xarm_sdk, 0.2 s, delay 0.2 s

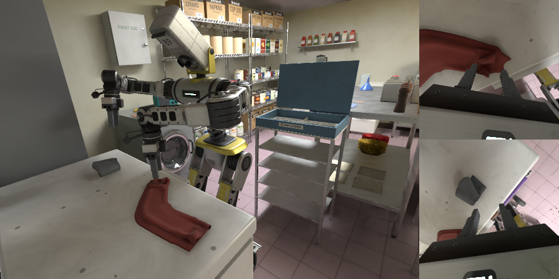R 374 -251 1031, 16 7 -98, -67 -72 -16, 44. L 382 93 907, 3 4 -100, -69 -73 -5, 52. Base. Camera 717 721 1266, -66 -67 -34, -70 71 -6
right.set_servo_cartesian([374.3, -250.7, 1031.1, -170.8, -4.1, -43.6])
right.set_gripper_position(343)
left.set_servo_cartesian([382.5, 92.5, 907.5, -177.2, 0.1, -43.4])
left.set_gripper_position(403)
base.move(0.0, 0.0, 0.0)

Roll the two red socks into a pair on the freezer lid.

right.set_servo_cartesian([374.3, -250.2, 1031.1, -170.9, -4.1, -43.7])
left.set_servo_cartesian([381.4, 92.1, 903.0, -177.2, -0.2, -43.4])
base.move(-0.1, 0.0, 0.0)
